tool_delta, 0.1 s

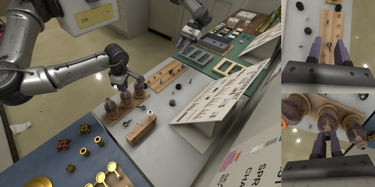R -100 454 405, 0 100 0, -28 0 -96, 14. L 216 401 643, -54 71 -45, -64 0 77, 32. Base. Camera 608, -3 78 63, 100 3 0

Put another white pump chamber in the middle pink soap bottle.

R500500500500500500515 B500500500
